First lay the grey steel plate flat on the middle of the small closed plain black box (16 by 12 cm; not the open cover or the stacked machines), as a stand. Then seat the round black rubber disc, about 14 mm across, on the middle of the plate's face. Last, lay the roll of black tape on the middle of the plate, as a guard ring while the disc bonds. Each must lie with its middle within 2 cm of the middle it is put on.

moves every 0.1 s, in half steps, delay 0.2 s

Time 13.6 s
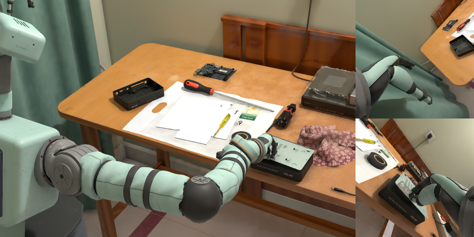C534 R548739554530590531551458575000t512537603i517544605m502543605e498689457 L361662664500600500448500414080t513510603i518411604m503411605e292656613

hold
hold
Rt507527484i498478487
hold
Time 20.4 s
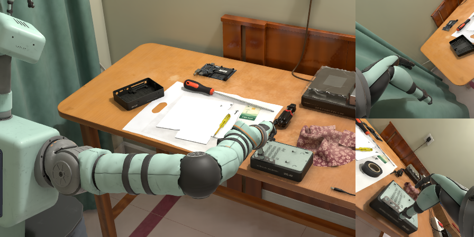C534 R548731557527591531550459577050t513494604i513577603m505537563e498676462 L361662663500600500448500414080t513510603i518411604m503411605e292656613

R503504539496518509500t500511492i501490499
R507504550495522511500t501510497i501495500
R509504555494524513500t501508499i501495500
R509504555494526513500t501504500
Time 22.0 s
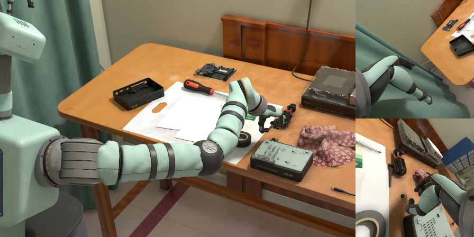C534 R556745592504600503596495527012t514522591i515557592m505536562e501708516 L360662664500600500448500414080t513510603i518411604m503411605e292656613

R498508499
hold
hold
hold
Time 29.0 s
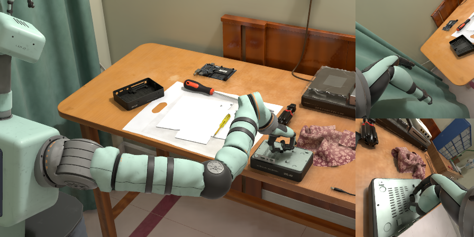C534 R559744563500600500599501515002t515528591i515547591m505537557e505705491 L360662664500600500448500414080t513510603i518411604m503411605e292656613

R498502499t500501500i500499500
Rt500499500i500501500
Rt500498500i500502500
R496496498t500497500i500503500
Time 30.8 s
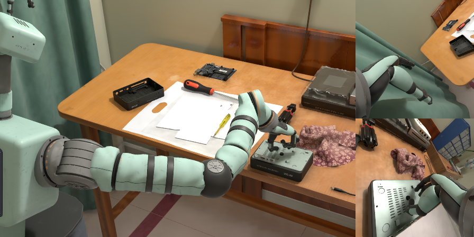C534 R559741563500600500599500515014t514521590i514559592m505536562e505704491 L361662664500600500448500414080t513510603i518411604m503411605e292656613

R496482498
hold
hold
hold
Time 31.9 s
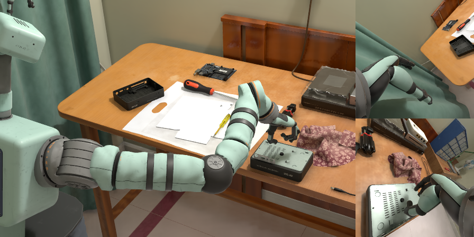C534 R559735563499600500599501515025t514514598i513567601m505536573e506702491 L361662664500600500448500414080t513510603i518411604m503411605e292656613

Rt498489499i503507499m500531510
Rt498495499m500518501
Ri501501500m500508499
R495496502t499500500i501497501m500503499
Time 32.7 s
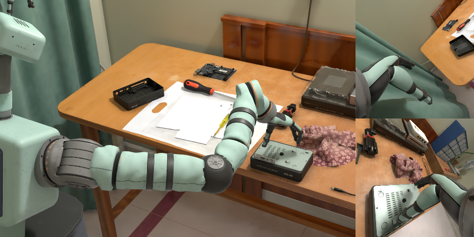C534 R558735565500600500599500516080t513492604i518586605m503587605e506702492 L361662664500600500448500414080t513510603i518411604m503411605e292656613

R437496565500490500500
R435496566500490500500
R437496565500490500500
R438502563502490501500
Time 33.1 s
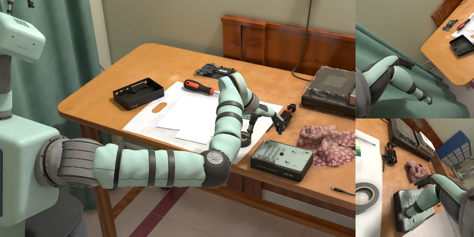C534 R546735578500600500597500523079t513494604i518586605m503586605e505704500 L360662664500600500448500414080t513510603i518411604m503411605e292656613

R448518553502490501500
R461534539500492500500
R475536524500494500500
R486526511500496500500
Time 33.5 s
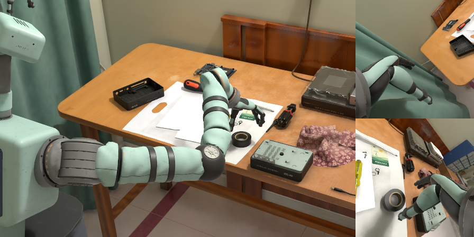C534 R534738591500600500596500530080t513493604i518586605m503586605e503708510 L360662664500600500448500414080t513510603i518411604m503411605e292656613

R492512503
hold
hold
hold
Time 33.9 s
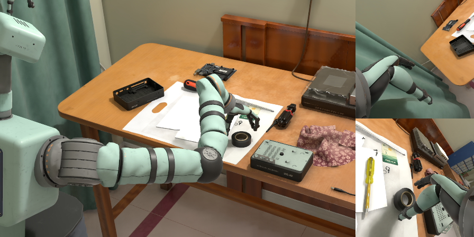C534 R532744594500600499595500532080t513493604i518586605m503586605e501711513 L360662664500600500448500414080t513510603i518411604m503411605e292656613

R499496497
hold
R501496498
hold
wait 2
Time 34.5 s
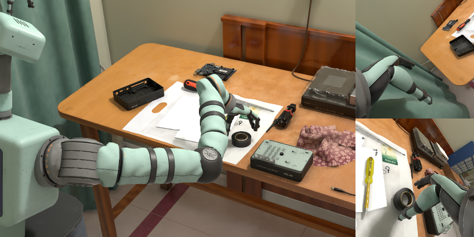C534 R532744594500600499595500532080t513493604i518586605m503586605e501711512 L360662664500600500448500414080t513510603i518411604m503411605e292656613

R499510497
R501526498
R501528498
R499524497
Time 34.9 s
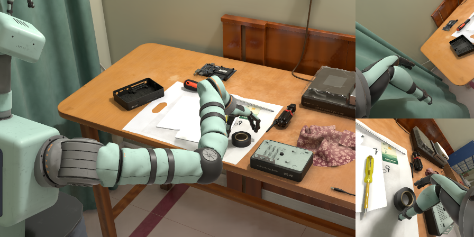C534 R532745594500600499595500532080t513493604i518586605m503586605e501712512 L360662664500600500448500414080t513510603i518411604m503411605e292656613

R498512499
hold
hold
Rt500504500i500498500m500497500
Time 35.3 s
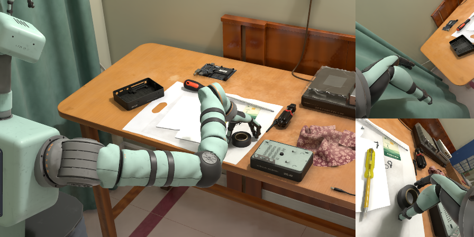C534 R533751594500600499595500532080t513493604i518586605m503586605e501714512 L360662664500600500448500414080t513510603i518411604m503411605e292656613

Rt500510500i500493500m500491500
Rt500513500i500489500m500487500
Rt500511500i500490499m500488500
Rt500506500i500497500m500495500
Ri500501500m500500501
Rt500509500i500498500m500499500
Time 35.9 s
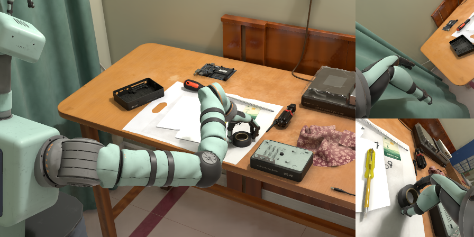C534 R533751594500600499595500532057t513504604i518575605m503574605e501714512 L360662664500600500448500414080t513510603i518411604m503411605e292656613

Rt500514499i500492500m500496499
Rt500516499i500490500m500494499
hold
Rt501515499i500490500m500493499
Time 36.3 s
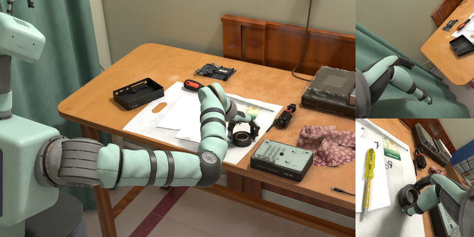C534 R533751594500600499595500532056t513507604i518576605m503575605e501714512 L360662664500600500448500414080t513510603i518411604m503411605e292656613

hold
hold
hold
hold
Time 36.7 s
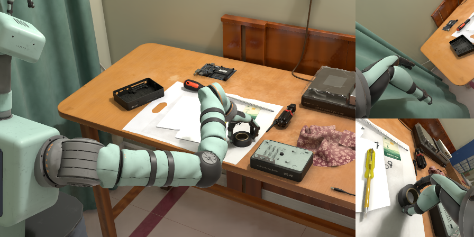C534 R533751594500600499595500532055t513507604i518575605m503574605e501714512 L360662664500600500448500414080t513510603i518411604m503411605e292656613

R496496500
hold
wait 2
R502472496
R504448491
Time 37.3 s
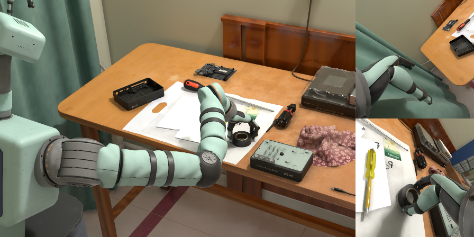C534 R532751594500600499595500532055t513507604i518575605m503574605e500714512 L360662664500600500448500414080t513510603i518411604m503411605e292656613

R515428478
R529418463
R544432446
R557456432
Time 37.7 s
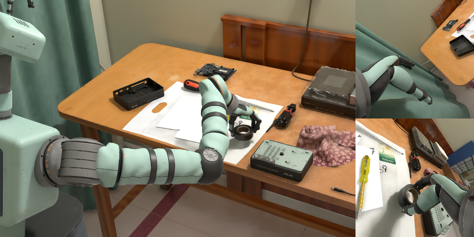C534 R534741592500600500595500532055t513507604i518575605m503574605e502710511 L360662664500600500448500415080t513510603i518411604m503411605e292656613

R563478424
R564492422
R560506427
R552518439
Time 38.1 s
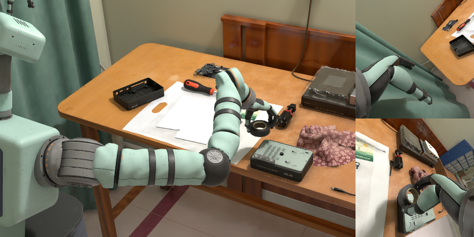C534 R546732578500600500595500532055t513507604i518575605m503574605e505704499 L360662664500600500448500415080t513510603i518411604m503411605e292656613

R533526458
R515526478
R504514491
R497502496
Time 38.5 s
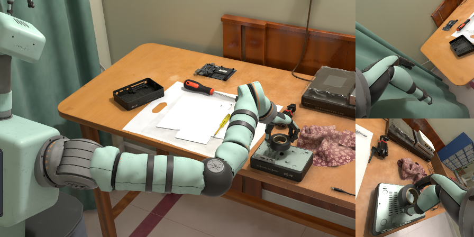C534 R558736565500600500595501532055t513507604i518575605m503574605e506703490 L361662663500600500448500414080t513510603i518411604m503411605e292656613

hold
hold
R498504499
R496512498
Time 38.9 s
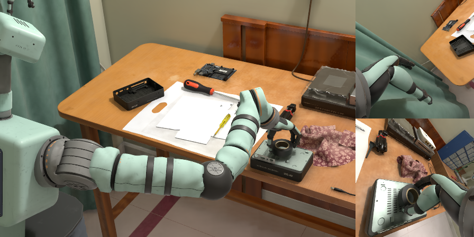C534 R559738564500600499595500532055t513507604i518575605m503574605e505704488 L361662664500600500448500415080t513510603i518411604m503411605e292656613

R496512498
R496510498t501511499i499493500m500496500
Rt500504500i500498500m500498500
Rt500499500i500501500m500501500
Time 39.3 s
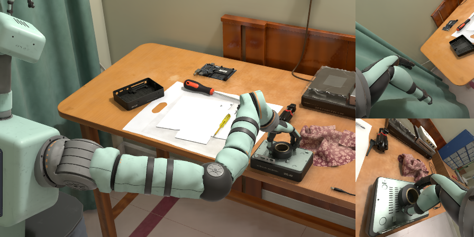C534 R559741564500600499595500532055t513507604i518575605m503574605e505705488 L361662664500600500448500415080t513510603i518411604m503411605e292656613

Rt500499500i500501500m500501500
R498496499t500498500i500502500m500502500
Rt500498500i500502500m500503500
Rt500493500i500505500m500506500
Rt500494500i500503500m500507500
Rm500506500
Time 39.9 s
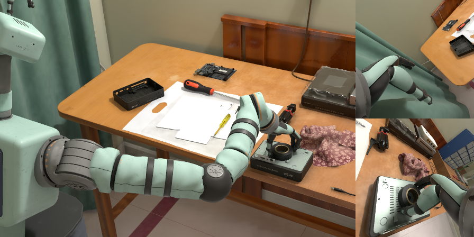C534 R559742564500600499595500532061t513504604i518578605m503577605e505705488 L360662664500600500448500414080t513510603i518411604m503411605e292656613

Rt500499500
hold
Rm500499500
Rm500497500
hold
Rm500497500
hold
Rt500498500i500501500m501499501
R496476498t500494500i500505500m501505501
R496450498t500495500m501506501
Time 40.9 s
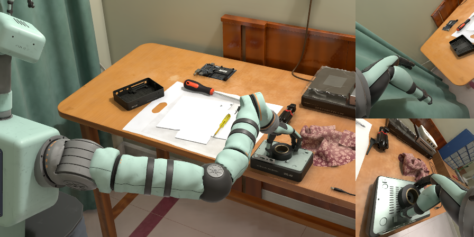C534 R559742564500600499595500532069t513499604i518580605m503581605e505705488 L361662664500600500448500414080t513510603i518411604m503411605e292656613

R497424492m500504500
R496406480
R497406461e503446475
R496418445
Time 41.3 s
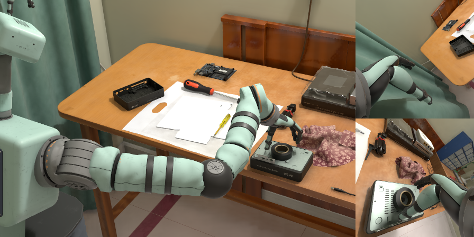C534 R559733563500600499595500532080t512493604i518585605m504586606e506701488 L361662664500600500448500414080t513510603i518411604m503411605e292656613

R496438449
R496456462
R497476479
R497490492
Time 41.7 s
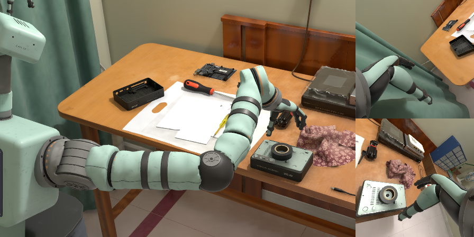C534 R558716553500600500595500532080t512493604i518585605m504586606e505689480 L360662663500600500448500414080t513510603i518411604m503411605e292656613

hold
hold
hold
hold
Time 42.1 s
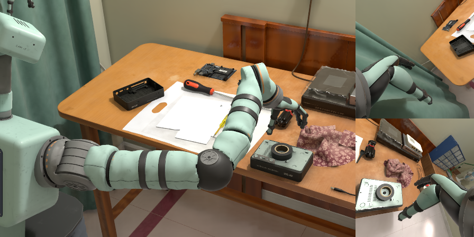C534 R558713551500600499595500532080t512493604i518585605m504586606e505687477 L361662664500600500448500414080t513510603i518411604m503411605e292656613

hold
hold
hold
hold
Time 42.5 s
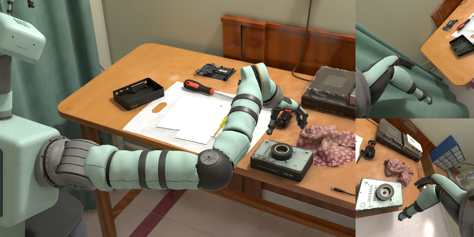C534 R558713551500600499595500532080t512493604i518585605m504586606e505687477 L361662664500600500448500415080t513510603i518411604m503411605e292656613

hold
hold
hold
hold
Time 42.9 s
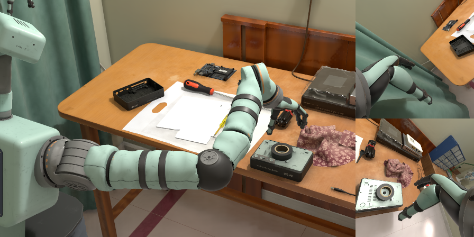C534 R558713551500600499595500532080t512493604i518585605m504586606e505687477 L361662664500600500448500415080t513510603i518411604m503411605e292656613

done
